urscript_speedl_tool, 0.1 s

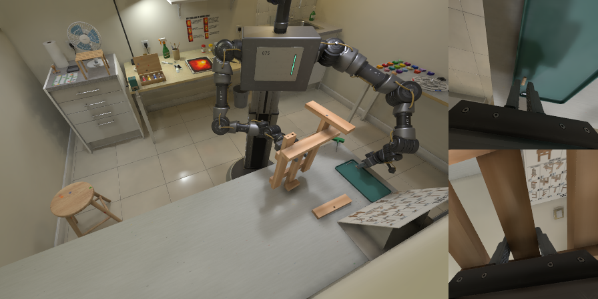R 345 724 633, 50 -1 -86, 86 0 50, 48. L 782 941 747, -15 93 34, -91 1 -41, 14. Base. Camera 975, -1 73 69, 100 2 0

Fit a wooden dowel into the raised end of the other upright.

speedl(in_tool([0.000, 0.000, 0.000, 0.00, 0.00, 0.00]), a=5) # right
rq_move(167) # right
speedl(in_tool([0.019, 0.012, 0.026, 0.00, 0.00, 0.00]), a=5) # left
rq_move(223) # left
set_base([0.000, 0.000, 0.00])
